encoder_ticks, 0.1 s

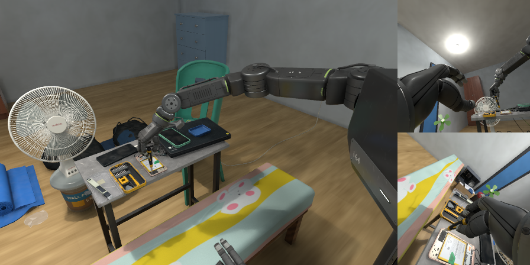R joints 82 39 -98 54 112 -40 -33, 680 -275 99, 4 -1 -100, 80 59 2, 5, tips 13 30 104, 20 48 105, 5 49 105, -8 36 46, -19 35 42. L joints -8 42 -38 109 27 38 25, 398 82 110, 53 -82 -19, -42 -7 -90, 41, tips 12 -13 105, 20 -66 106, 5 -66 105, -8 -34 55, -18 -33 50. Torso joints 551. Camera 416 414 602, 11 -86 -50, -99 -12 0
2975,2497,928,2663,3317,1596,1672,5,13,30,104,20,48,105,5,49,105,-8,36,46,-19,35,42,1956,2526,1616,3287,2352,2481,2331,41,12,-13,105,20,-66,106,5,-66,105,-8,-34,55,-18,-33,50,551

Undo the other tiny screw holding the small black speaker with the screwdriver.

2925,2414,1060,2446,3440,1401,1291,0,15,49,97,18,38,101,5,40,101,-8,35,47,-18,35,42,1956,2526,1616,3287,2352,2481,2331,41,12,-13,105,20,-66,106,5,-66,105,-8,-34,55,-18,-33,49,551
